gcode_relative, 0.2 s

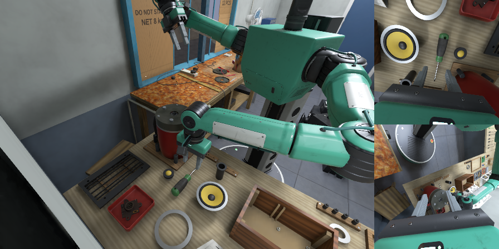R 488 -187 432, -17 50 -85, -29 80 53, 48. L 614 165 109, 1 0 -100, 45 -89 0, 46. Base. Camera 837 516 602, -39 -69 -61, -88 46 4

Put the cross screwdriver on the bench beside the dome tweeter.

T1 G91 G1 X-0.3 Y0.2 Z0.2
T2 G91 G1 X-20.0 Y5.7 Z23.9
